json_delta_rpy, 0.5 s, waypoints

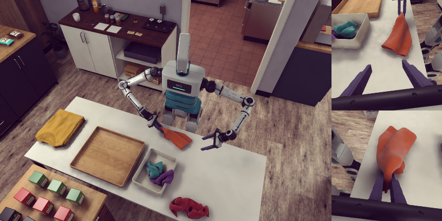R 338 -71 34, 1 67 -74, 100 -1 0, 17. L 404 307 127, 12 -70 -71, -99 -17 0, 90. Base. Camera 1416 381 1721, -59 -23 -77, -36 93 -1

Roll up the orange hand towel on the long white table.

{"right": {"position": {"x": 4.1, "y": -47.0, "z": -2.1}, "rotation": {"roll": -0.8, "pitch": 0.1, "yaw": 0.1}, "grip": 0.08}, "left": {"position": {"x": -9.2, "y": -28.6, "z": -2.5}, "rotation": {"roll": -0.2, "pitch": -0.1, "yaw": 0.0}}}
